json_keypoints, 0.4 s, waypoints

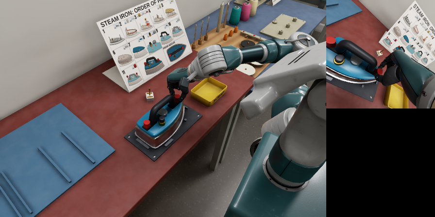R 421 -245 105, 0 -2 -100, 99 -12 0, 7, tips 16 32 124, 15 62 125, 7 45 63, -10 43 56, -22 41 51. Base. Camera 113 308 707, 38 -57 -72, -83 -56 0
{"arm": {"points": [421.4, -243.0, 224.7, 407.9, -243.2, 104.7, 434.5, -246.5, 104.7], "thumb": [16.0, 31.6, 124.2], "index": [15.3, 61.6, 125.5], "middle": [7.0, 45.4, 63.0], "ring": [-9.9, 42.6, 55.8], "little": [-21.8, 41.5, 50.9]}, "base": [0.0, 0.0, 0.000]}

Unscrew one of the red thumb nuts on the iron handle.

{"arm": {"points": [421.0, -244.4, 224.8, 411.4, -247.2, 104.8, 431.0, -243.4, 104.8], "thumb": [14.6, 39.5, 122.2], "index": [16.5, 54.2, 122.6], "middle": [6.9, 45.1, 63.4], "ring": [-10.0, 42.8, 55.5], "little": [-21.4, 41.5, 50.9]}, "base": [-0.1, 0.0, 0.000]}
